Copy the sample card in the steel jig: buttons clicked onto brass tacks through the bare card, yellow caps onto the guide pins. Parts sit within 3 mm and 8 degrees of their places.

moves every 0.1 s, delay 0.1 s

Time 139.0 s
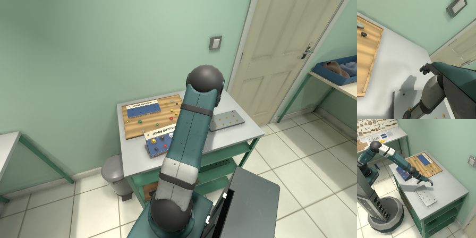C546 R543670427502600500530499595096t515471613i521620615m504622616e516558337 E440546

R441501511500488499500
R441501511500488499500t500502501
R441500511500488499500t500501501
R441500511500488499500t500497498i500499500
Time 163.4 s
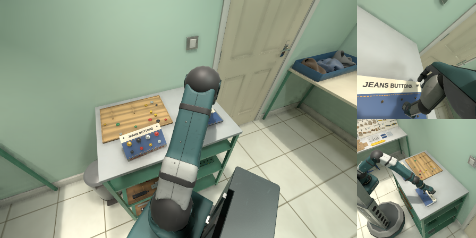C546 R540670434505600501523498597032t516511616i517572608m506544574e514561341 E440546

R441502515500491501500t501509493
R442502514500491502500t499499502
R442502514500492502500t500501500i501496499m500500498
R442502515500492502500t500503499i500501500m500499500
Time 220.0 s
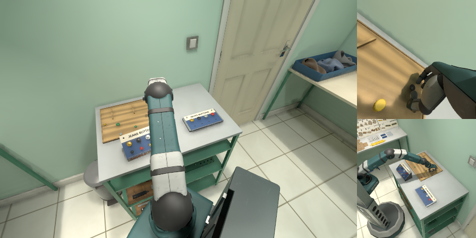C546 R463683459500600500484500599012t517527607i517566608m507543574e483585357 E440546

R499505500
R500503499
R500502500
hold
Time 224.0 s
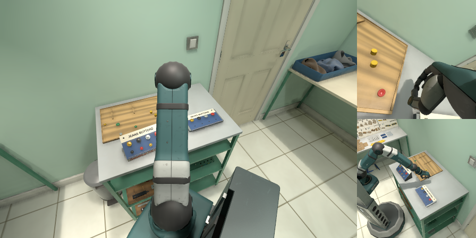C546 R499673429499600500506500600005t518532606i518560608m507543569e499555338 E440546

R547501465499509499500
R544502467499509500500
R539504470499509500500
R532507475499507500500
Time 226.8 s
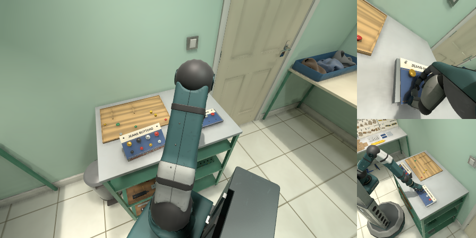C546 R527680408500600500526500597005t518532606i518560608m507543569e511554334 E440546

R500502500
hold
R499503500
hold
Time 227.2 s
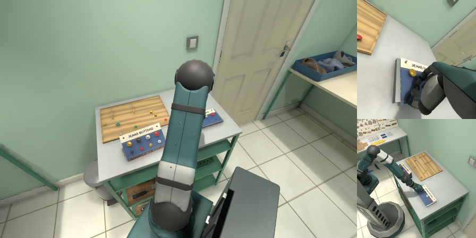C546 R527681409500600500526500597004t518532606i518560608m507543569e511554334 E440546

R500503500i501497498m500500499
Rt500502500i500498499
hold
Rt500504501i500497501m499500506
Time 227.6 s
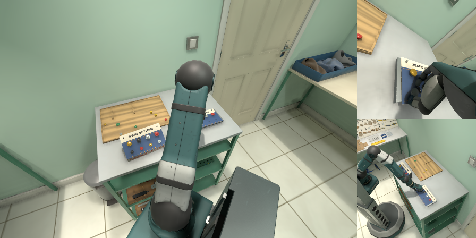C546 R527682409500600500526500597001t518534606i519557607m507543568e511554335 E440546

Ri500497501
Rt500504500i500496501
Rt500503500i501496500
hold
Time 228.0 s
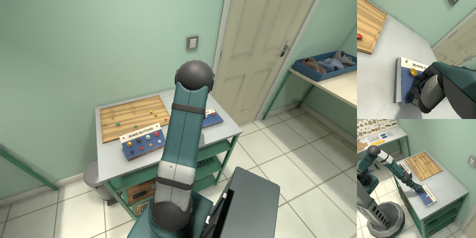C546 R527682409500600500526500597000t518538606i519554608m506543574e511554335 E440546

Rt500499500i500499500
Rt500500499i500499499m500500499
Rm500500497
Rt500502499i500498499
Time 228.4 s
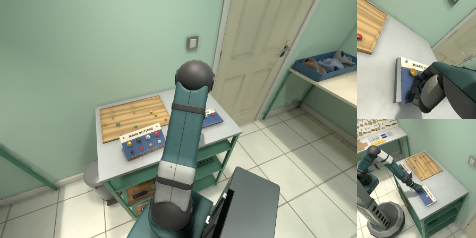C546 R527682409500600500526500597000t518538606i519552608m506543573e511554335 E440546

Rm500500497
Rm500500497
hold
Rm500500499
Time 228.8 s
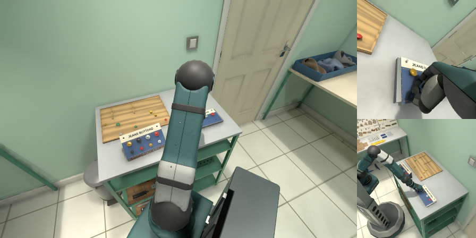C546 R527682409500600500526500597000t518538606i519551607m506543569e511554335 E440546

Rt500501500m500500501
Rt500499500i500501500
Rt500496500i500504500
Rm500500501
Ri499506500m500500501
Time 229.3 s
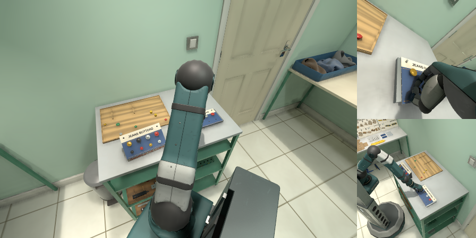C546 R527682409500600500526500597000t518536606i519553607m506543570e511554335 E440546

Rt500501500m500500502
Rt500501500m500500502
Rm500500502
Rm500500502
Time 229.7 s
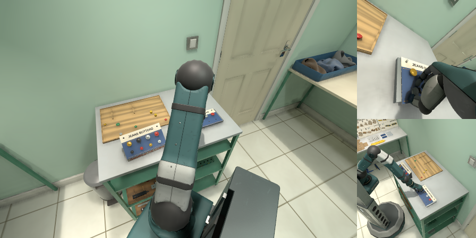C546 R527682409500600500526500597000t518536606i518558607m506543573e511554335 E440546

Rm500500502
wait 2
R500498500
R500495500
R500492499
R500490499t500492500i499508500
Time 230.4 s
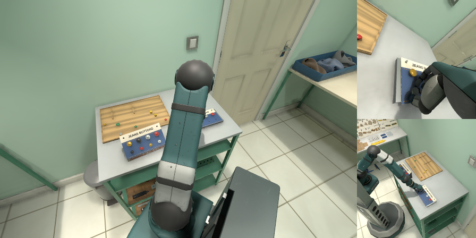C546 R527680408500600500526500597000t518536606i518558607m506543574e510553334 E440546

R501488499
R502487499
R504487496500501500500
R506490493
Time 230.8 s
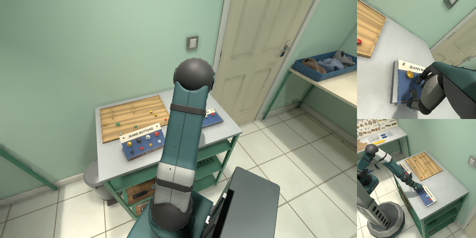C546 R527676408500600500526500597011t518528606i517566607m506543574e510550330 E440546

R506496493500502500500
R505501494
hold
hold
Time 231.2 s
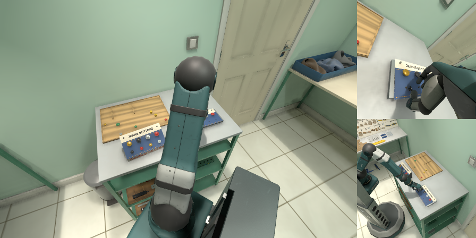C546 R529674405500600500528500596012t518528606i517566607m506543574e510549328 E440546

hold
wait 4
R502504501
R504508503500501500500
R505509503
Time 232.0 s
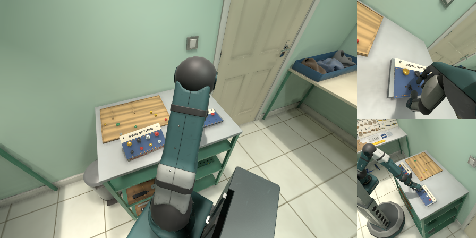C546 R530675406500600500528500596012t518528606i517566607m506543574e511550330 E440546

R505508503500501500500
hold
hold
hold
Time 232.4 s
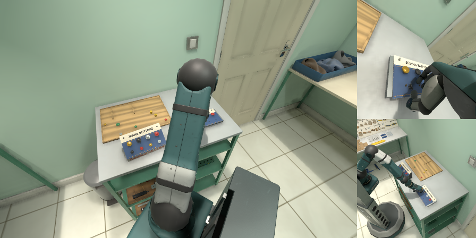C546 R531678407500600500529500596012t518528606i517566607m506543574e512552331 E440546

R500500500
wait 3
R499499498t500498500i500501500
R498498496
hold
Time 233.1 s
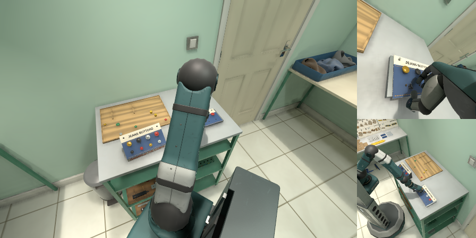C546 R531678406500600500529500596013t518527606i517567608m506543574e512551331 E440546

hold
R500500500
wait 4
R500504500
R500508500
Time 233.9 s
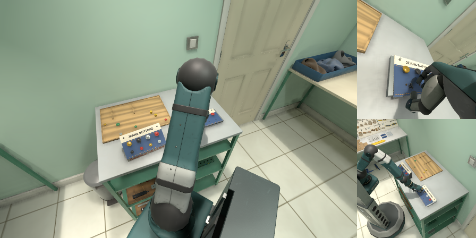C546 R531677406500600500529500596014t518526606i517567608m506543574e512551331 E440546

R499507499
R497502497
R495500495
R494499494500499500500
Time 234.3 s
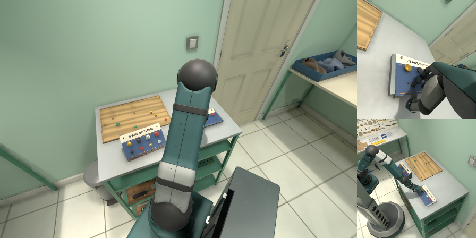C546 R530680405500600500529500596014t518526606i517567608m506543574e512552332 E440546

R494500495
R494500495500499500500
R494500495
R495500495500499500500
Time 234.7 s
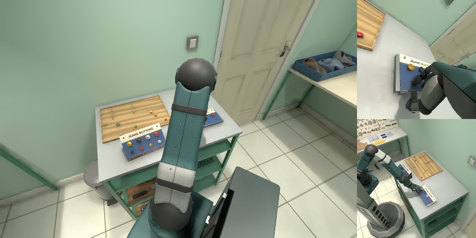C546 R528680403500600500528500596014t518526606i517567607m506543574e511551331 E440546

R497500497
R498500499
hold
hold
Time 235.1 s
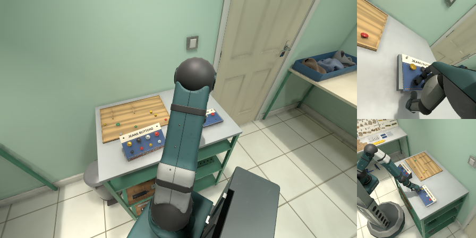C546 R527680402500600500527500596014t518526606i517567607m506543574e510551330 E440546

hold
R500494500
R501489500
R503487503t499502500i500498500m500500499
R505489506500501500500t499500500i499500500m500501500
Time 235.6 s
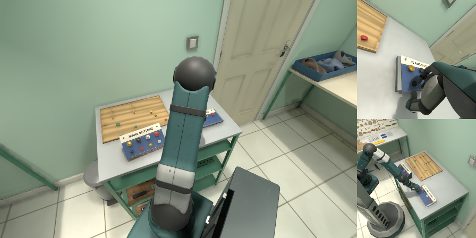C546 R527676402500600500528500596014t518526606i517567607m506543574e510549328 E440546

R507496509t500502500i500498500m500500499
R507503509500501500500t500500501i500500501m500500501
R506507506t500502500i500498499m500500499
R503508503t500501500i500500499m500500501
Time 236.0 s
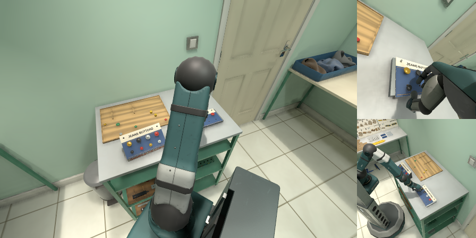C546 R530676405500600500529500596012t517528606i517566608m506543574e511550330 E440546

R501505501i500500499
Ri500501500
Rt500499500i500500501
hold
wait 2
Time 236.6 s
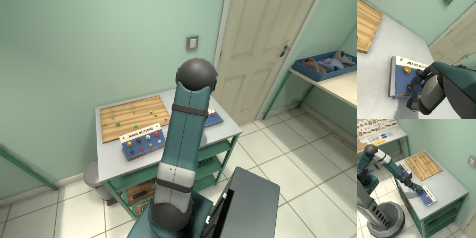C546 R530678405500600500529500596012t517528606i517566608m506543574e511551331 E440546

hold
R499500499502506504500
R498501498503510507500
R498501498502508505500
hold
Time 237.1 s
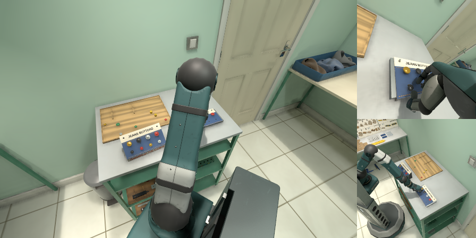C546 R529678405494600503538499593012t517528606i517566608m506543574e511551331 E440546

hold
R500500500500500500500
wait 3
R498503502
R496507503500499500500
R496509503
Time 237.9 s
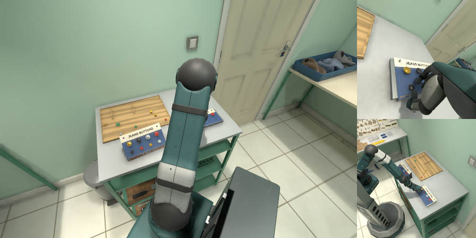C546 R528679406493600503537500593012t517528606i517566608m506543574e511552332 E440546

R497508502500499500500
R498506501
R499504501
hold
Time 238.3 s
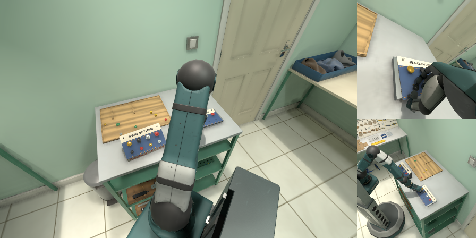C546 R528682406493600503537500593012t517528606i517566608m506543574e512554334 E440546

R500500500
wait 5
Rt500505500i500495500
hold
Ri501495500
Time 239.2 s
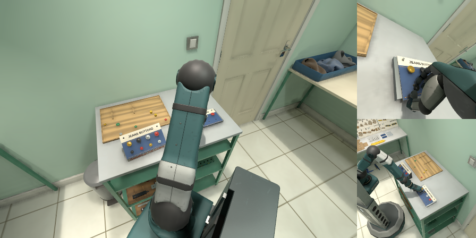C546 R528682406493600503537500593007t517531606i518563608m506543574e512554334 E440546

Ri501495500
Rt500499500i500499500
Rt501498500i500499499m500500499
Ri500500499m500500498
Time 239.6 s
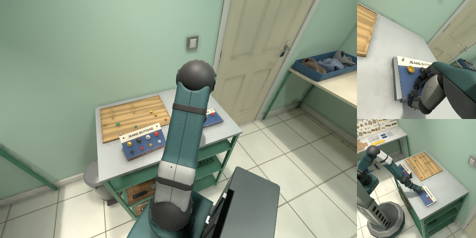C546 R528682406493600503537500593006t517531606i518561608m506543574e512554334 E440546

Rt500501499i500498499
Rm500500498
Rt500501500
hold
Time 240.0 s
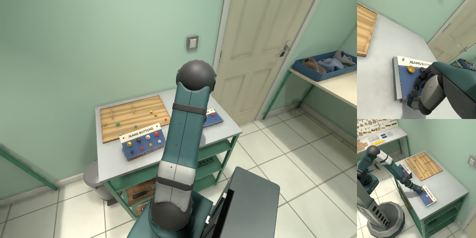C546 R528682406493600503537500593006t517531606i518560608m506544572e512554334 E440546

R500498500t500501500i500498500m500500499
R500496500i500498499m500500498
R499494502t500502499i500497499
R497492506500499500500m500500498
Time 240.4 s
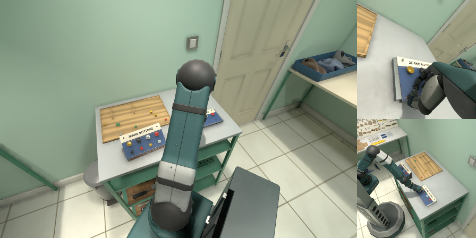C546 R527681407493600503537500593005t518531606i518560608m506544570e511553333 E440546

R497493507
hold
hold
hold
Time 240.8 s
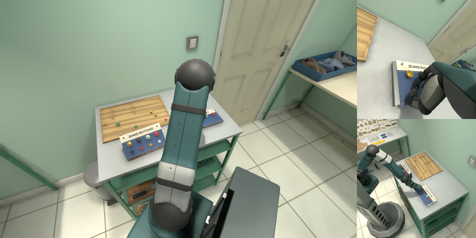C546 R527679408493600503536500593005t518532606i518560608m506544569e511553333 E440546

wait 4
R500502500
R500504501
R500504501
R500503500
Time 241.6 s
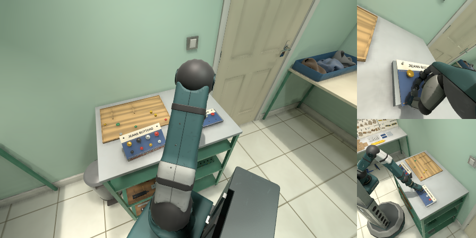C546 R527680408493600503536500593005t518532606i518560608m506544569e511553334 E440546

hold
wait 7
R500501500
R500502500
R500503500
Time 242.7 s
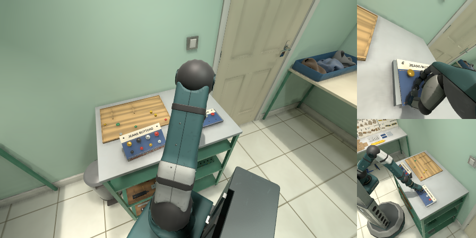C546 R527681408493600503536500593005t518532606i518560608m506544569e511554334 E440546

hold
R500502500
hold
hold
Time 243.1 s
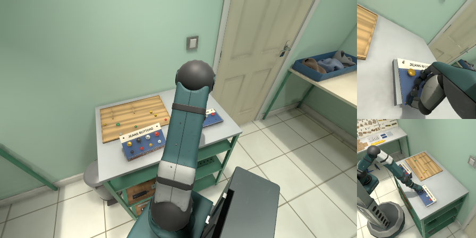C546 R527682408493600503536500593005t518532606i518560608m506544569e511554335 E440546

hold
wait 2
R500501500t500503499i501495498m500500499
R500503500t500505498i501492496m500500497
R500504500499499500500t500506498
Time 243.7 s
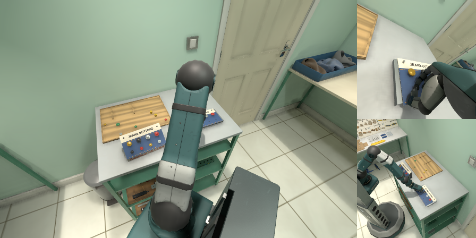C546 R527682408493600503536500593004t518532606i518559608m507544568e511554335 E440546

R500504500t501507497i502492496m500500497
R500505500m500500497
R500505500500500500500
Rt500506498m500501498
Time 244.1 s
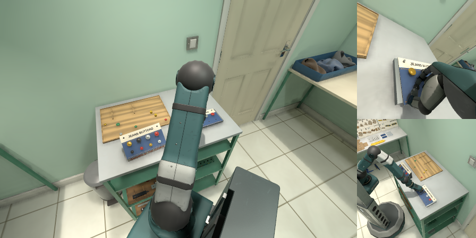C546 R527682409494600503535500594003t518533606i519558607m507544564e511555336 E440546

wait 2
R500503501
R500502501
R500501501
Rt500504499i500494498
R500501501t500502499i500498499
R500500501t500499500i500501500
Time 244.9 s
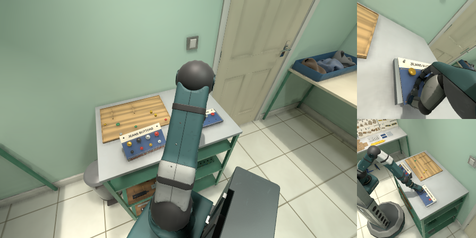C546 R527682408494600502535500594004t518533606i519559607m507545563e511555335 E440546

Rt500497500i500503499
Rt500495500i500504500
Ri500503500
Rt500497500i500502500
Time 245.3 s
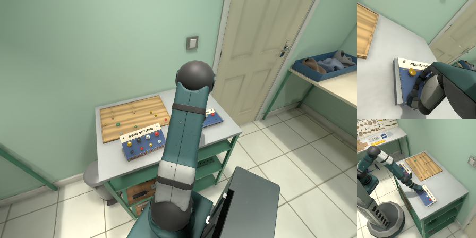C546 R527682408494600502535500594009t518529606i519562607m507545563e511555335 E440546

hold
hold
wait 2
R500497499
R499493499t499501500
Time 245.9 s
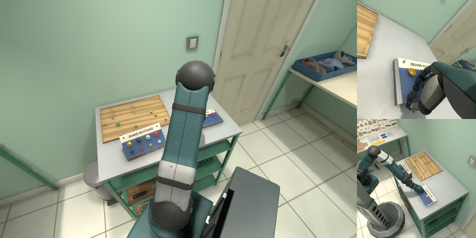C546 R527682408494600502535500594012t518527606i519563607m507545563e511554335 E440546

R496487501i500502500m500499504
R491482503500498500500i499502500m500499507
R481483506500495500500m500498507
R470486510500492499500m500500506
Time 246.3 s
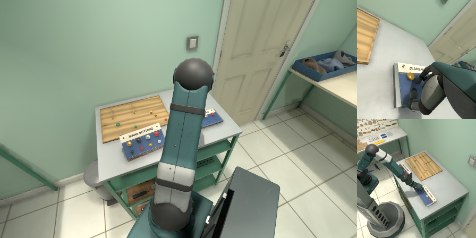C546 R523676410494600502532500595011t517528606i518565607m507543569e508551331 E440546

R459492513499489499500m500500504
R451496516499486498500m500501503
R446499516499484497500
R445500517500484497500
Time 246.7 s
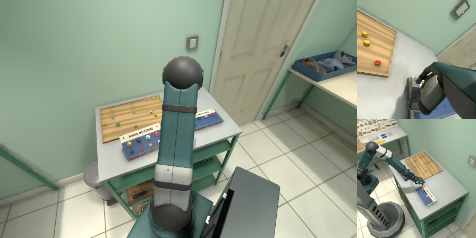C546 R505673415497600500514500599012t517528606i518565607m507544573e501551333 E440546

R449503515500486497500m500500501
R454505514500488498500
R463509511500491499500
R472513508501494500500
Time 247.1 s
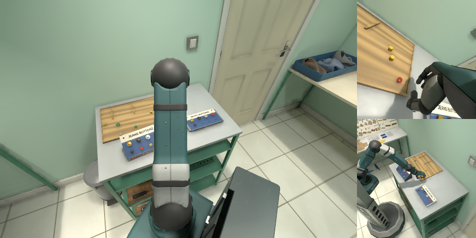C546 R487675421500600499496501600011t517528606i518565607m507544574e494555337 E440546

R483515504501497500500
R491514502
R496509500500499500500
hold
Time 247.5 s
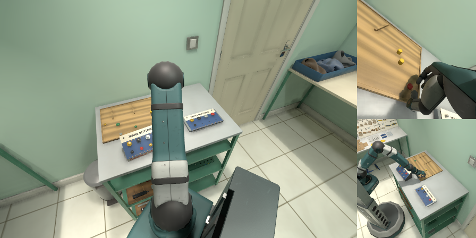C546 R483681422500600500493500600011t517528606i518565607m507544574e492558340 E440546

hold
hold
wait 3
R496503502
R493507503
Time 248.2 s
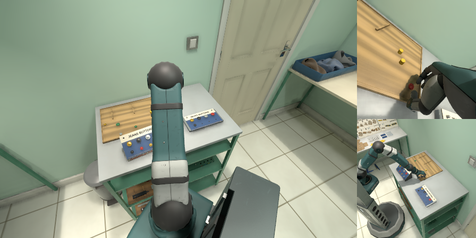C546 R482681423500600500493500600011t517528606i518565607m507544574e491559341 E440546

R494509502500499500500
R497507501
R499505501
R500504501
